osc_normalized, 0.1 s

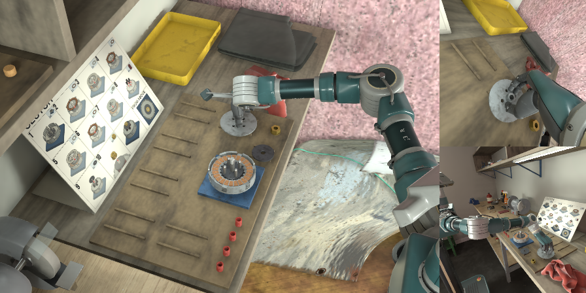R 574 -531 40, -1 0 -100, 35 -94 0, 26, tips 16 28 123, 23 70 125, 6 70 125, -10 40 65, -21 39 59. Base. Camera 246 503 1084, 24 -64 -73, -94 -35 0

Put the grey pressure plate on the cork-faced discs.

[-0.001, -0.003, 0.001, 0.000, 0.000, 0.000, 0.28, 0.000, 0.000, 0.000, 0.000, 0.000, 0.000, 0.000, 0.000, 0.000, 0.000, 0.000, 0.000, 0.000, 0.000, 0.000, 0.000, 0.000, 0.000]
